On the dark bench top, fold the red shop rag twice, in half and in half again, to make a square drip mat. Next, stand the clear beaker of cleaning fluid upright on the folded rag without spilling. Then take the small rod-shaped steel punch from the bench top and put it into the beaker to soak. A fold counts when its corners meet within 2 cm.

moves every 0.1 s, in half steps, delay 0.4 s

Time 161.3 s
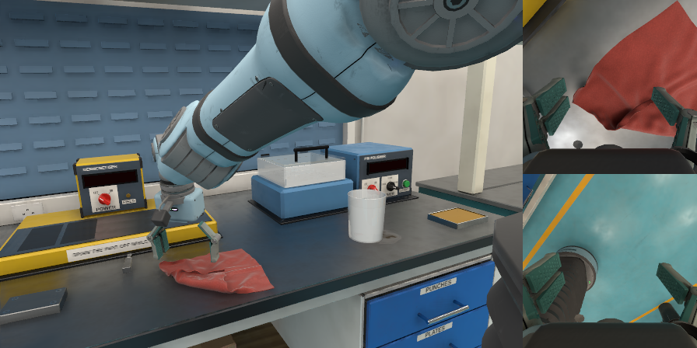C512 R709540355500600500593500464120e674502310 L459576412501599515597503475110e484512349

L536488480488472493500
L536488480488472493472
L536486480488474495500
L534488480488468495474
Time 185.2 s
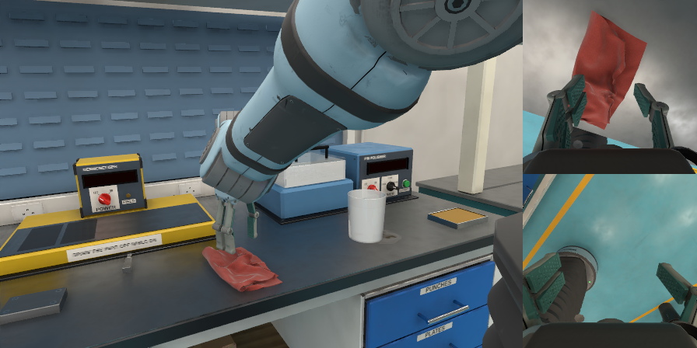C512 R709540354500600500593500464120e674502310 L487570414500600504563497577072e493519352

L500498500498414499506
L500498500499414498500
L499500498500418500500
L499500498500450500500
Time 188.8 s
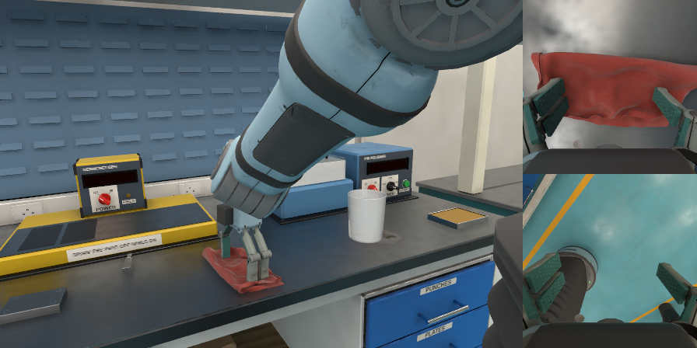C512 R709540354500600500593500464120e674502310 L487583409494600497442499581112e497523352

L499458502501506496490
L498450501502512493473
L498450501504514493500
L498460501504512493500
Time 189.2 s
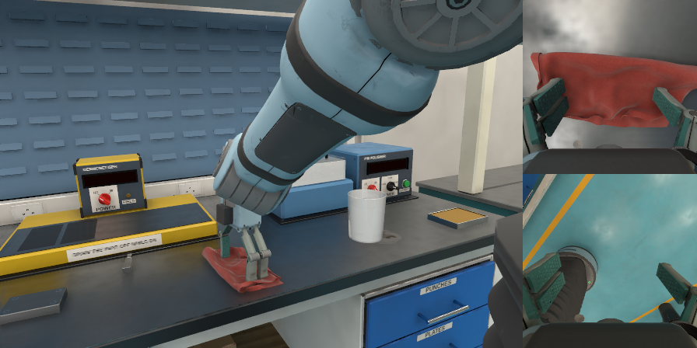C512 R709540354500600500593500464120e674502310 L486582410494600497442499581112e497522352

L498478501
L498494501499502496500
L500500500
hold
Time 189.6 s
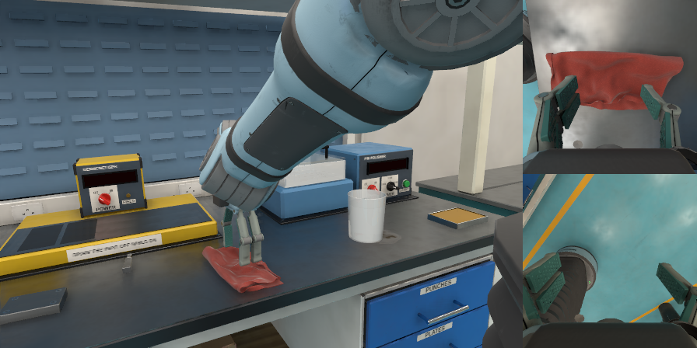C512 R709540354500600500593500464120e674502310 L486573410497600499448499585085e493520351

L499500498500502500470
L498506499500504500500
L498516499500504500460
L498522499500504500472
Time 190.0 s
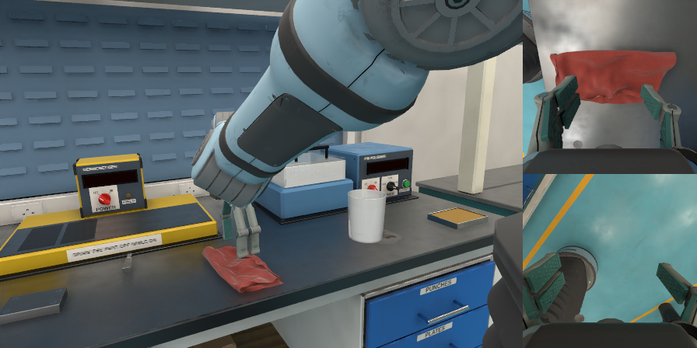C512 R709540354500600500593500464120e674502310 L486570411500600500450500587085e492519351

L498526499
L499528498
L500528500
L500524500
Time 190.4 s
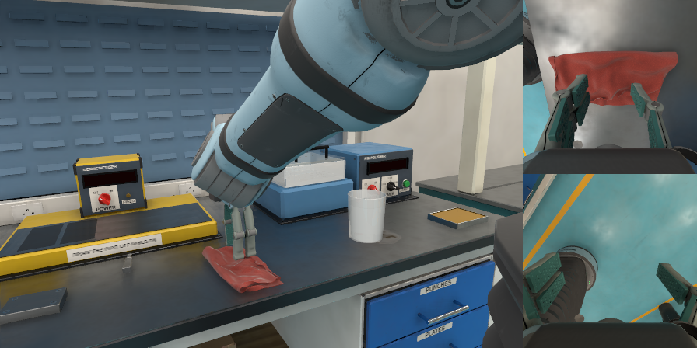C512 R709540354500600500593500464120e674502310 L485572410500600500452501588049e492519351

L502516499
L500510500
L500504500501500502490
L502502501500500500490
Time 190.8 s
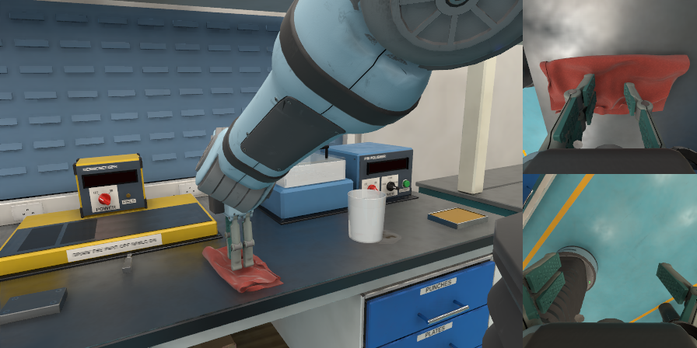C512 R709540354500600500593500464120e674502310 L485578410500600499453501588040e493521351

L502502501500500500490
L502502501500500500492
L502502501500500500490
L502502501
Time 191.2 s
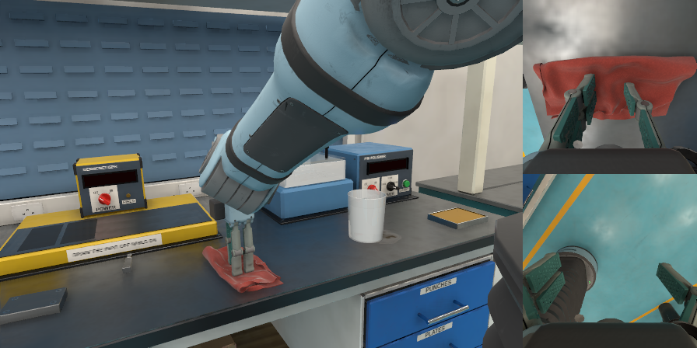C512 R709540354500600500593500464120e674502310 L485580410500600500453500588036e494521351

L502502501500498500492
L502504501
L503504503
L504502501500502500495
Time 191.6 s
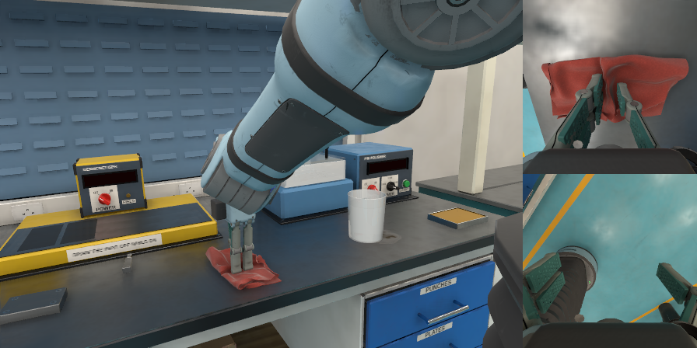C512 R709540354500600500593500464120e674502310 L486580410500600500453500588016e494521351

L504502501
L502502501500500500500
L500500500
hold
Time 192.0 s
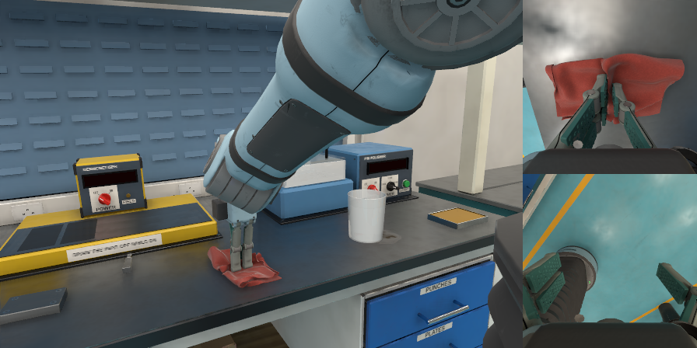C512 R709540354500600500593500464120e674502310 L486580411500600500452500588007e495521352

hold
hold
L500478500
L500454500502500501500
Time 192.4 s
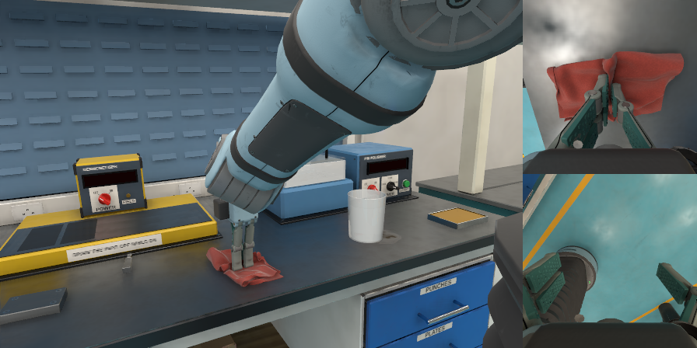C512 R709540354500600500593500464120e674502310 L487580411500600500453500588003e495521352

L499444498505500503500
L499440496507500502500
L500442494512500505500
L500444494519500509500
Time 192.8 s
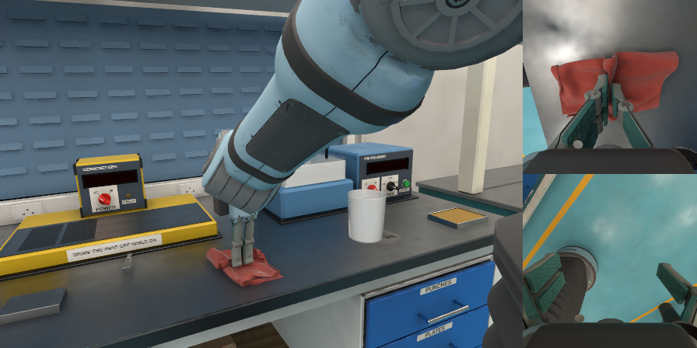C512 R709540354500600500593500464120e674502310 L487577411499600500453499588003e495521351

L500458494522500513500
L500472494524500512500
L500482494527500513500
L500488494526500511500
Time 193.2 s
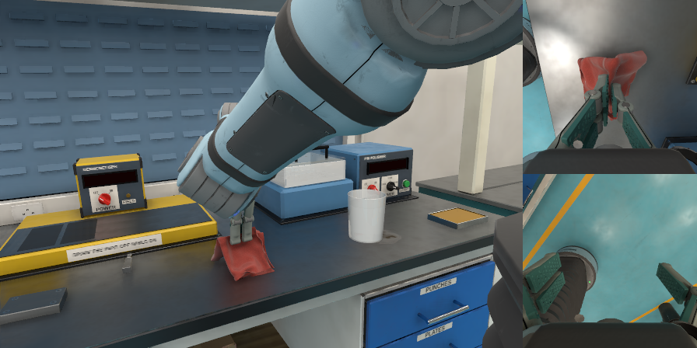C512 R709540354500600500593500464120e674502310 L487564410494599510453489588003e488521347

L500488494527500513500
L502490493524500512500
L503494497514502506500
hold
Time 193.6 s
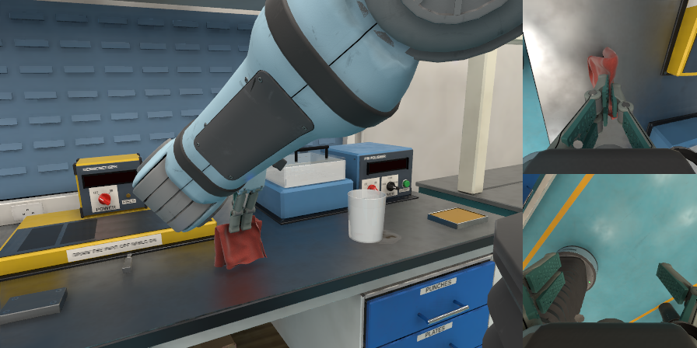C512 R709540354500600500593500464120e674502310 L487558409484594529455467583003e479521339

L500500500
hold
hold
hold
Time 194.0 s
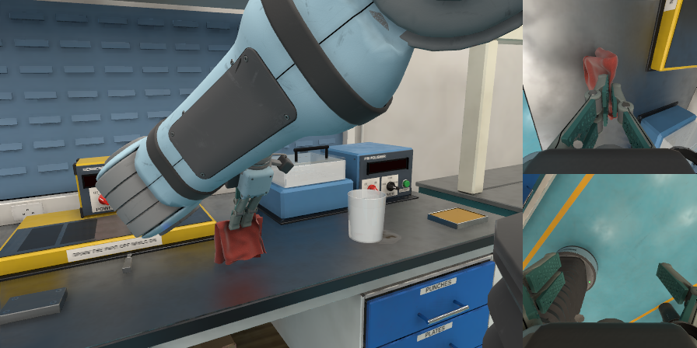C512 R709540354500600500593500464120e674502310 L488557408477588542459452578003e473520332

hold
hold
hold
hold
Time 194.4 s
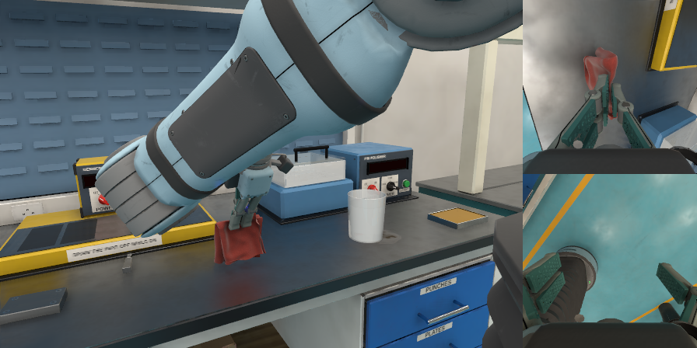C512 R709540354500600500593500464120e674502310 L488557408478588542459452578003e473520332

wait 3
L500500500502500501500
L499504502512500507500
L495506505524500512500
L496506507529500515500
L498506507529500515500
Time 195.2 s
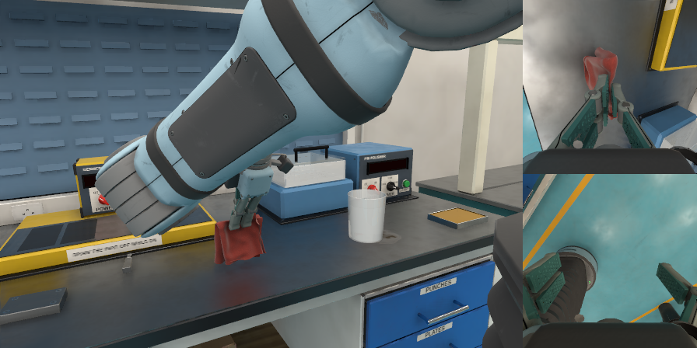C512 R709540354500600500593500464120e674502310 L488557408478588542459452578003e473520332

L497506505527500515500
L497506505529500515500
L498506507529500515500
L498506507529500515500
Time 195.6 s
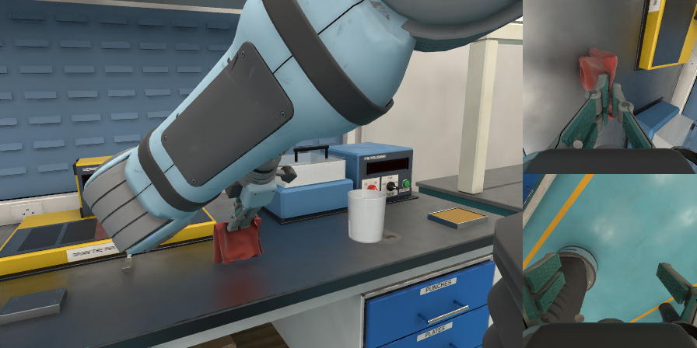C512 R709540354500600500593500464120e674502310 L487558409470577556464436568003e472522328

L497506505529500515500
L497506503527500515500
L499504502517500510500
hold
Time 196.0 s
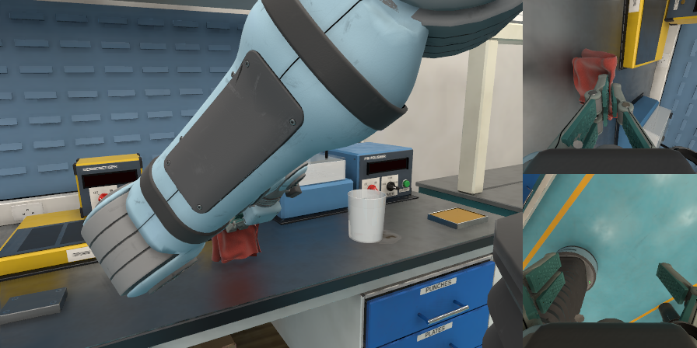C512 R709540354500600500593500464120e674502310 L486559411463560570471420553003e474529321

L500500500
hold
hold
hold
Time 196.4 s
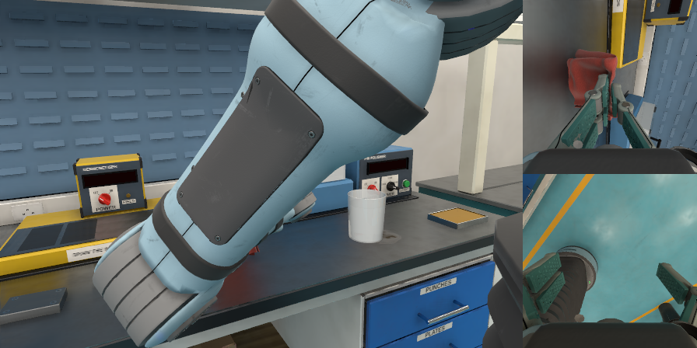C512 R709540354500600500593500464120e674502310 L486561412458546579478411540003e479536315

hold
L503512495
L505524488
L509526479
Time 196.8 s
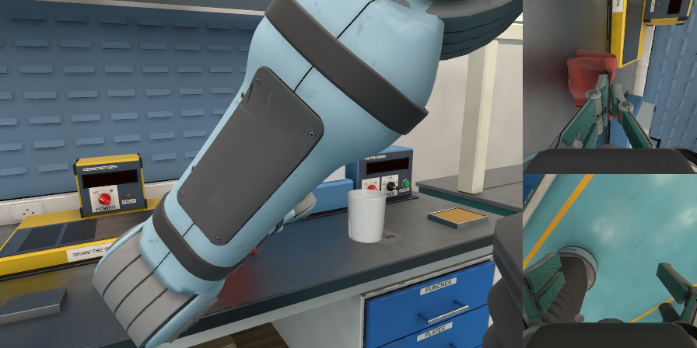C512 R709540354500600500593500464120e674502310 L486561412458546579478411540003e479536315

L515524471
L519520464
L522518461
L524520458
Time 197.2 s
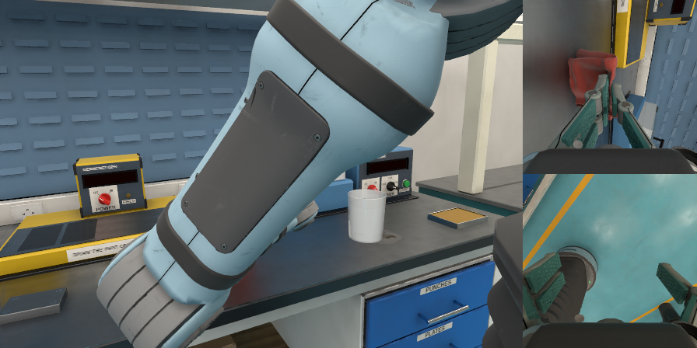C512 R709540354500600500593500464120e674502310 L486564410458545579479411540003e480538313

L520520461
L511514478
L504506493
hold
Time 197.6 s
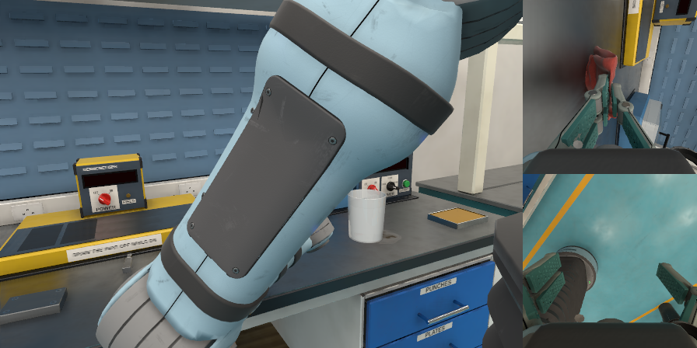C512 R709540354500600500593500464120e674502310 L491568402458546579478411540003e483542306

hold
L507512488
L513526473
L515532471
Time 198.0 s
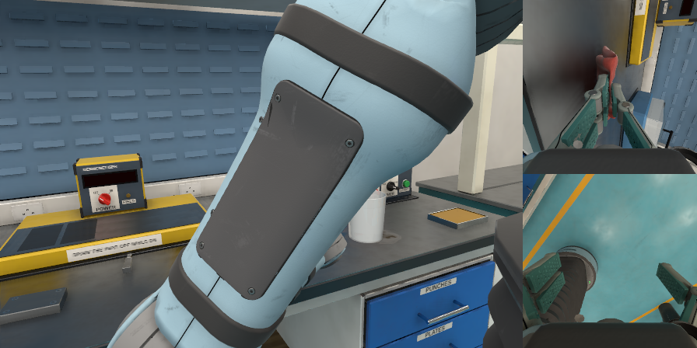C512 R709540354500600500593500464120e674502310 L493571397458546579478411540003e486544301

L513530473
L511526478
L508518483500500500521
L502502493
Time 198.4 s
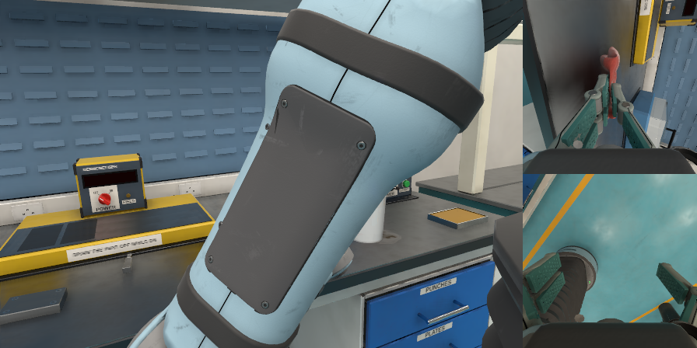C512 R709540354500600500593500464120e674502310 L495574394458545579478411540003e489546298

L499488502
L499486504
L501484498
L512484476
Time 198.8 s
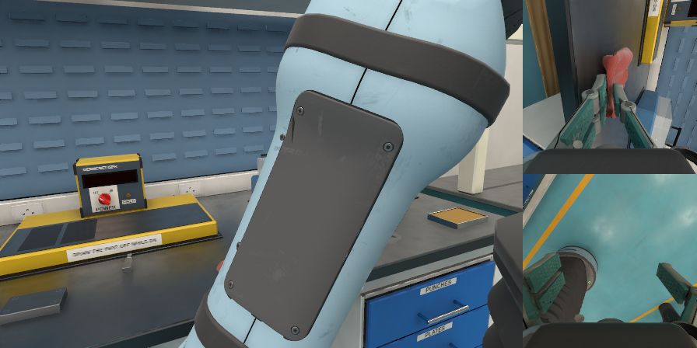C512 R709540354500600500593500464120e674502310 L497579390458545579479411540015e493548292

L520482461498500501505
L514476477489506499500
L503472503479514498507
L497474519472518497500
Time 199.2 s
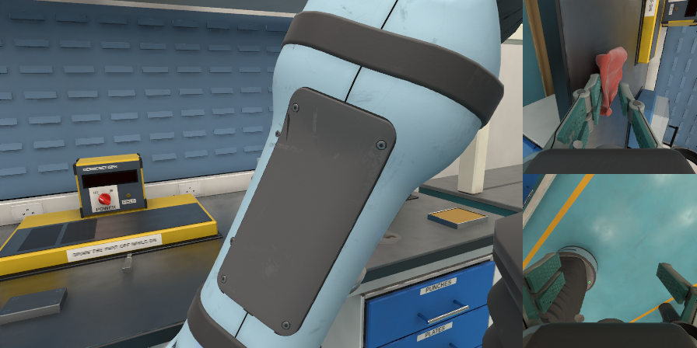C512 R709540355500600500593500464120e674502310 L497576389458545579479411540024e492548292

L494480522470518498504
L494482524470520498500
L494480524470520498504
L495480526468520498500
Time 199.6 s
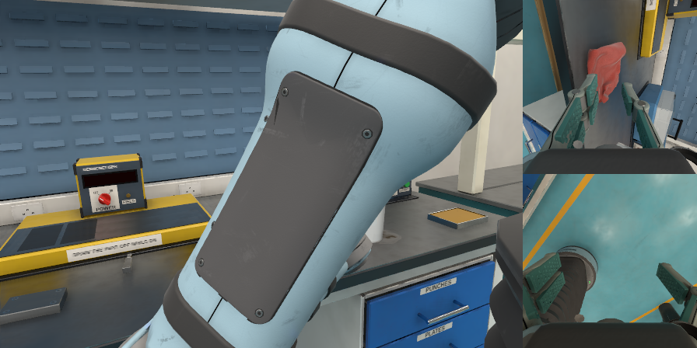C512 R710540354500600500593500464120e674502310 L500570386464554576481416551034e487545292

L495482526468520496504
L491486527468518496500
L492488529470518496504
L492488531470518496500
